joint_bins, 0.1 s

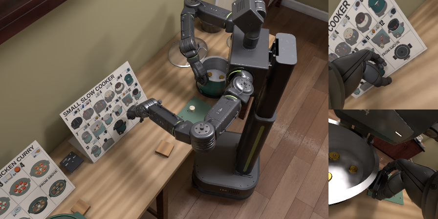R joints 90 29 -92 129 115 -61 -46, 250 10 136, -1 -1 -100, -76 65 0, 55, tips 13 2 105, 20 70 105, 5 70 105, -9 36 47, -19 35 43. L joints 109 71 -120 109 82 -40 16, 520 291 104, -1 0 -100, -89 45 1, 34, tips 13 -16 104, 20 -62 106, 6 -63 105, -8 -34 55, -18 -33 50. Torso joints 732. Base. Camera 204 1169 1399, 12 -59 -80, -98 -20 0

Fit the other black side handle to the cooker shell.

126 134 129 134 122 132 122 126 128 128 128 128 128 128 128 128 128 128 128 128 128 128 128 128 128 128 128 128 128 128 104 128 128 128 128 128 128 128 128 128 128 128 128 128 128 128 128 128 128 128
